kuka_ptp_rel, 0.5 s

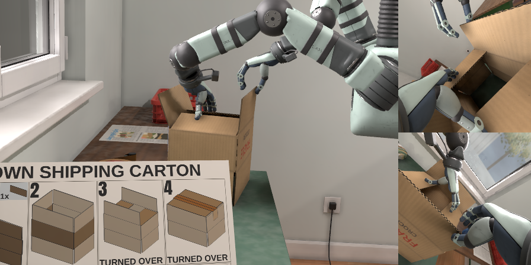R joints 154 2 69 128 67 -1 35, 413 -3 1041, 21 -1 -98, 98 -4 21, 30, tips 13 18 105, 18 60 105, 3 60 105, -10 61 102. L joints 125 5 4 69 -58 -54 -46, 520 85 962, -13 1 -99, 10 100 -1, 81, tips 15 32 88, 18 -110 89, 4 -110 91, -10 -111 87. Torso joints 673. Base. Camera 172 1653 1274, 22 -95 -22, -97 -23 4

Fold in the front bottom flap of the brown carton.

R: PTP_REL {A1 0.00, A2 -0.03, A3 0.00, A4 -0.08, A5 0.00, A6 -0.04, A7 -0.05}
R: GRIP(14.7)
L: PTP_REL {A1 -0.56, A2 -0.24, A3 -0.69, A4 -0.01, A5 -0.12, A6 0.48, A7 -1.19}
L: SET_thumb({thumb_x -0.9, thumb_y -0.6, thumb_z 0.2})
